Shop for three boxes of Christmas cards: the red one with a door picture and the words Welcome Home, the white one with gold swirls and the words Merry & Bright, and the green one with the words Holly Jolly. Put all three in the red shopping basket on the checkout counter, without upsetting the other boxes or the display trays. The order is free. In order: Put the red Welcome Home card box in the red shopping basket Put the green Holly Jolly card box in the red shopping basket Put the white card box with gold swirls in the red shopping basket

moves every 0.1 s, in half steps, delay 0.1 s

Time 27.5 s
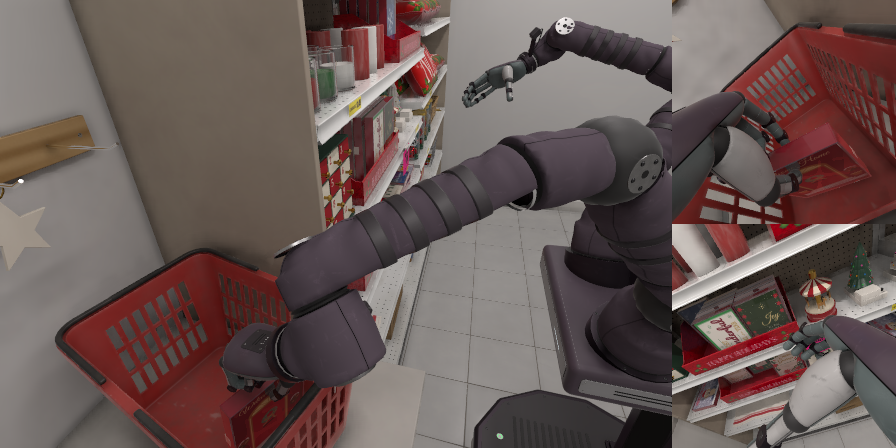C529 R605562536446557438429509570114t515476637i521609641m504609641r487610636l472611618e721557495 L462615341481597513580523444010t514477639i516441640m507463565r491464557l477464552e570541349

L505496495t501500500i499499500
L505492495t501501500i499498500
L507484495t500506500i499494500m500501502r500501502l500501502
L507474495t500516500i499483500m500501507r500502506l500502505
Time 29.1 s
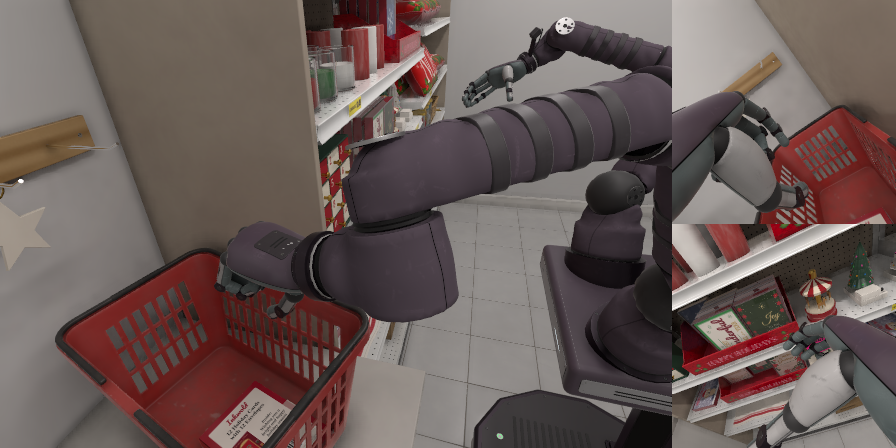C529 R605562536446557438429509570114t515476637i521609641m504609641r487610636l472611618e721557495 L468570346452581535566559454029t515490639i515427640m507465579r491468570l478468562e594529339

L592446592514498516500t500501500m500500501r500500501l500500501
L597464601512500513500l501500500
L597478605509500509500
L596490609505500507500
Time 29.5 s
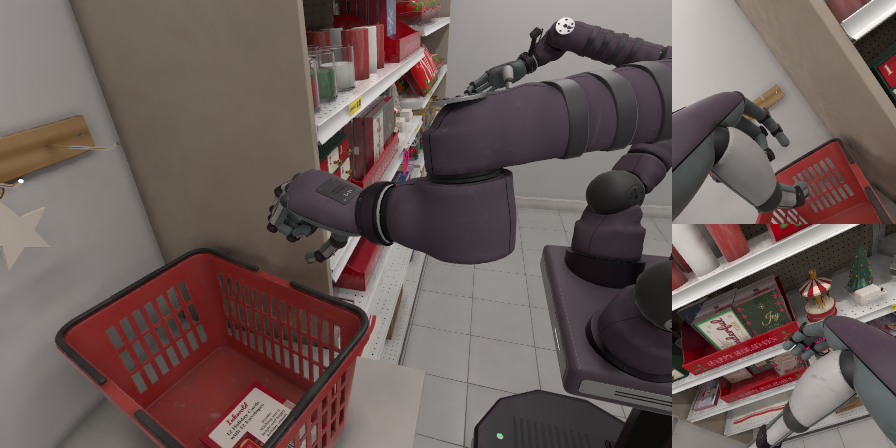C529 R605562536446557438429509570114t515476637i521609641m504609641r487610636l472611618e721557495 L482563362445574540561568459030t515491639i515426641m507465580r491468571l478468563e615526333

L594498612505498505500
L590502614503498506500
L586506617502498504500
L581508619500498504500
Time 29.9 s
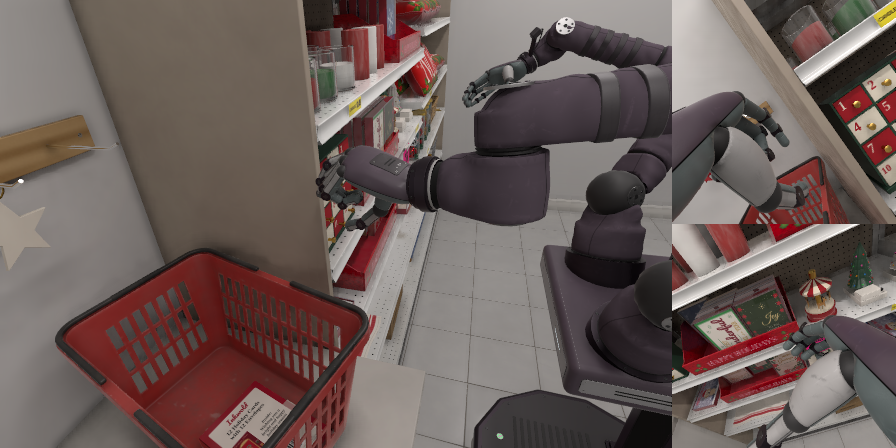C529 R605562536446557438429509570114t515476637i521609641m504609641r487610636l472611618e721557495 L496562380442571540560570462030t515491639i515426641m507465580r491468571l478468563e629527327

L577510624
L571510624500498504500
L568512627
L566512629
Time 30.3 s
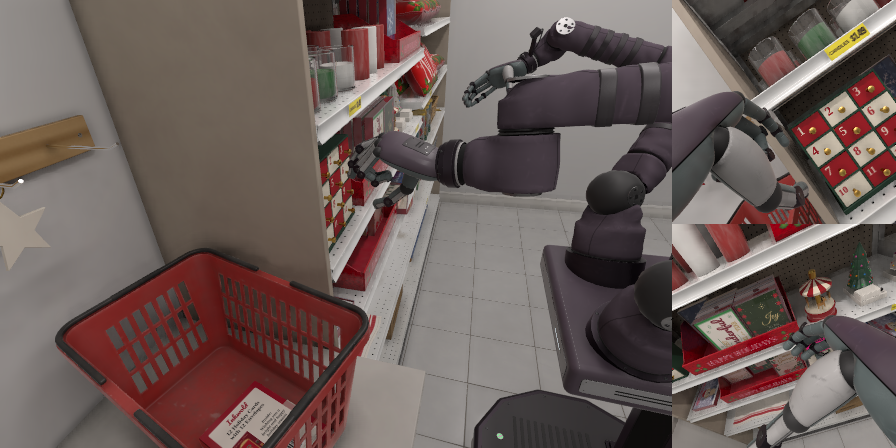C529 R605562536446557438429509570114t515476637i521609641m504609641r487610636l472611618e721557495 L508564400440570540559572462030t515491639i515426641m507465580r491468571l478468563e634528327

L564514629502498502500
L562514630502498504500
L560514630
L560512632503498506500
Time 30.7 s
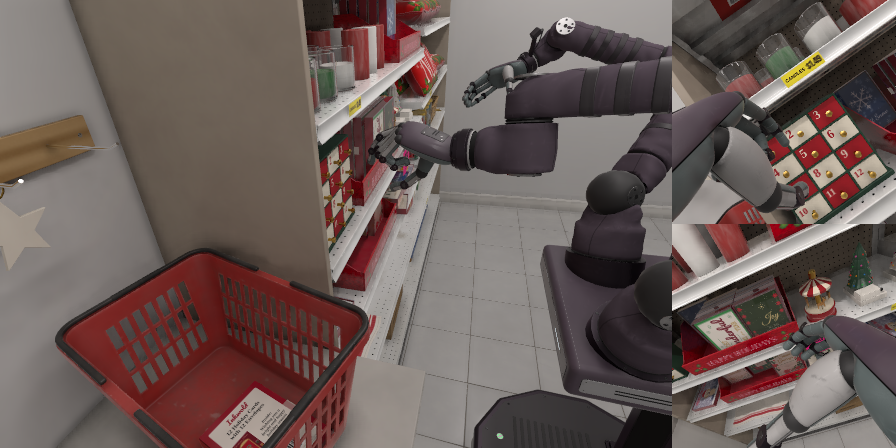C529 R605562536446557438429509570114t515476637i521609641m504609641r487610636l472611618e721557495 L519566423439568540558573464030t515491639i515426641m507465580r491468571l478468563e631527329

L558512632503498506500
L558514632505498507500
L556514632505500511500
L552514633508500513500
